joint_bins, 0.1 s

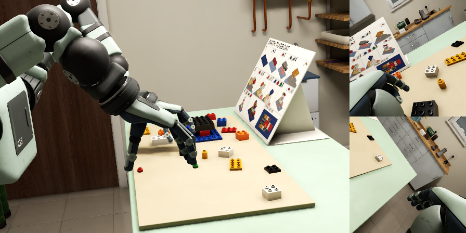R joints 158 69 53 103 76 -15 -68, 463 -371 213, 0 0 -100, 98 21 0, 81, tips 13 -10 103, 18 89 104, 3 89 105, -11 90 102. L joints 149 29 11 131 14 32 5, 509 209 70, 28 -29 -91, -94 -29 -19, 39, tips 13 -4 104, 13 -75 105, 5 -37 62, -8 -34 55. Torso joints 603. Base. Camera 496 -1109 490, 0 96 -27, 100 -2 -8

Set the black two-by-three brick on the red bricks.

128 128 128 128 128 128 128 255 128 128 128 128 128 128 128 128 128 128 128 128 128 128 127 123 124 118 112 124 128 128 128 128 128 128 128 128 128 128 128 128 128 128 128 128
